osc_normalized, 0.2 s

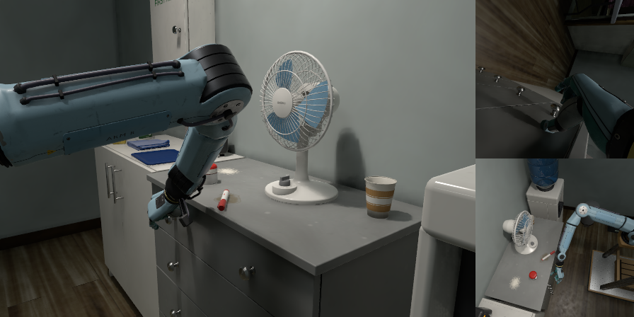R 764 348 60, 54 49 -68, -80 54 -25, 49, tips 16 4 125, 15 93 126, 6 44 74, -10 40 66, -21 39 59. Camera 340 -593 477, 57 80 -22, 81 -58 -1

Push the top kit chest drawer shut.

[0.002, 0.001, 0.001, 0.000, 0.000, 0.000, -0.31, 0.001, -0.016, -0.006, 0.000, 0.000, 0.000, 0.000, 0.000, 0.000, 0.000, 0.000, 0.000, 0.000, 0.000, 0.000]
